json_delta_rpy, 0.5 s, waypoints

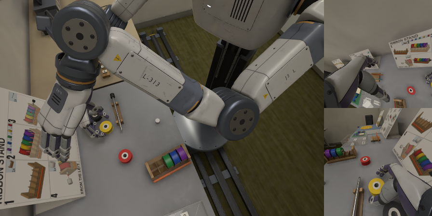R 546 -249 36, -38 52 -76, 81 59 0, 72, tips 14 3 124, 24 90 126, 6 91 126, -10 41 66, -21 39 59. L 622 -65 438, 0 0 -100, -100 0 0, 96, tips 15 12 123, 21 -106 124, 4 -106 125, -13 -107 122, -28 -104 102. Base. Camera 614 187 814, -34 -33 -88, -65 76 -4

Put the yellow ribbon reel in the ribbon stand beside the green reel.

{"right": {"position": {"x": 0.4, "y": -0.2, "z": -15.8}, "rotation": {"roll": -0.2, "pitch": -0.1, "yaw": 0.0}, "thumb": {"thumb_x": 0.0, "thumb_y": -0.4, "thumb_z": 0.0}, "index": {"index_x": 0.0, "index_y": 0.3, "index_z": -0.1}, "middle": {"middle_x": -0.1, "middle_y": 0.5, "middle_z": -0.1}, "ring": {"ring_x": 0.0, "ring_y": 0.9, "ring_z": -0.7}, "little": {"little_x": 0.1, "little_y": 0.0, "little_z": -0.6}}, "left": {"position": {"x": 0.0, "y": 0.2, "z": -0.1}}, "base": {"forward": -0.2, "left": -0.4, "turn_left": 0.0}}
